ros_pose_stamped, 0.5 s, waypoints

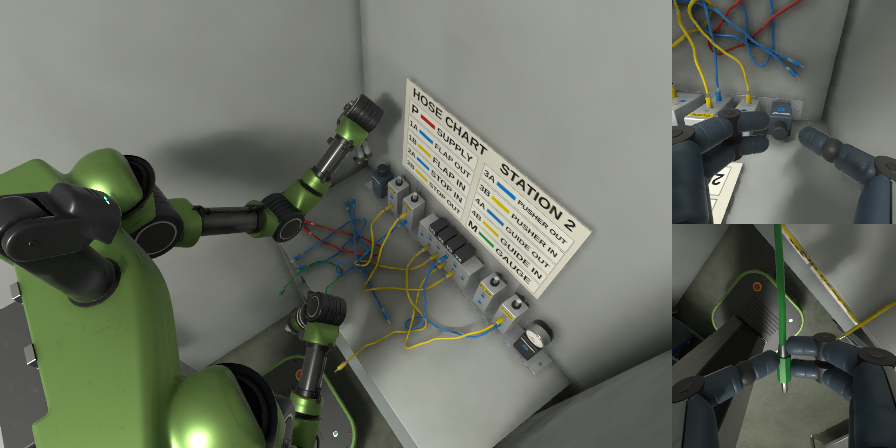R 252 26 100, 0 0 -100, 77 -63 0, 6, tips 0 -12 128, 12 10 131, -12 11 131. L 645 361 282, 0 0 -100, 0 100 0, 24, tips 0 21 130, 12 -20 131, -12 -20 131. Base. Camera 212 -380 1277, 22 48 -85, 83 -54 -10
right_pose: {position: {x: 0.2518, y: 0.0262, z: 0.1001}, orientation: {x: -0.903, y: -0.429, z: 0.000, w: 0.001}}
right_gripper: {position: 0.0055}
right_thumb: {thumb_x: 0.0000, thumb_y: -0.0121, thumb_z: 0.1280}
right_index: {index_x: 0.0115, index_y: 0.0101, index_z: 0.1307}
right_middle: {middle_x: -0.0115, middle_y: 0.0111, middle_z: 0.1310}
left_pose: {position: {x: 0.6453, y: 0.3615, z: 0.2815}, orientation: {x: 0.000, y: 1.000, z: 0.000, w: 0.002}}
left_gripper: {position: 0.0236}
left_thumb: {thumb_x: 0.0000, thumb_y: 0.0209, thumb_z: 0.1295}
left_index: {index_x: 0.0115, index_y: -0.0199, index_z: 0.1306}
left_middle: {middle_x: -0.0115, middle_y: -0.0198, middle_z: 0.1308}
base: {forward: 0.0000, left: 0.0000, turn_left: 0.000}

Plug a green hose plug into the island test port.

right_pose: {position: {x: 0.2502, y: 0.0226, z: 0.1023}, orientation: {x: -0.900, y: -0.437, z: 0.000, w: 0.001}}
right_gripper: {position: 0.0000}
right_thumb: {thumb_x: 0.0000, thumb_y: -0.0048, thumb_z: 0.1242}
right_index: {index_x: 0.0115, index_y: 0.0030, index_z: 0.1267}
right_middle: {middle_x: -0.0115, middle_y: 0.0040, middle_z: 0.1268}
left_pose: {position: {x: 0.6453, y: 0.3617, z: 0.2815}, orientation: {x: 0.000, y: 1.000, z: 0.000, w: 0.002}}
left_gripper: {position: 0.0239}
left_thumb: {thumb_x: 0.0000, thumb_y: 0.0209, thumb_z: 0.1294}
left_index: {index_x: 0.0115, index_y: -0.0195, index_z: 0.1305}
left_middle: {middle_x: -0.0115, middle_y: -0.0197, middle_z: 0.1307}
